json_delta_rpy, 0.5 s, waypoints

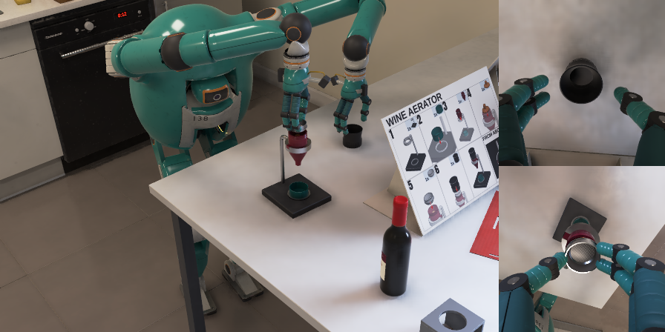R 581 56 239, 2 -1 -100, 64 -77 2, 34, tips 0 -26 145, 12 25 146, -12 25 146. L 409 336 73, 0 0 -100, -30 96 0, 80, tips 0 49 146, 12 -48 147, -12 -48 147. Base. Camera 1763 -589 979, -77 33 -54, 43 90 -6

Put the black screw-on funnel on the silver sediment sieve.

{"right": {"position": {"x": -1.4, "y": 0.8, "z": -4.0}, "rotation": {"roll": 0.0, "pitch": 0.4, "yaw": 0.0}, "grip": 0.15, "thumb": {"thumb_x": 0.0, "thumb_y": 10.7, "thumb_z": -2.6}, "index": {"index_x": 0.0, "index_y": -8.9, "index_z": -2.2}, "middle": {"middle_x": 0.0, "middle_y": -8.3, "middle_z": -2.0}}, "left": {"position": {"x": 0.7, "y": -0.3, "z": -40.8}, "rotation": {"roll": 0.0, "pitch": 0.1, "yaw": 0.0}, "grip": 0.59, "thumb": {"thumb_x": 0.0, "thumb_y": -3.0, "thumb_z": 0.0}, "index": {"index_x": 0.0, "index_y": 3.0, "index_z": 0.0}, "middle": {"middle_x": 0.0, "middle_y": 3.0, "middle_z": 0.0}}, "base": {"forward": -0.1, "left": -0.2, "turn_left": 0.0}}
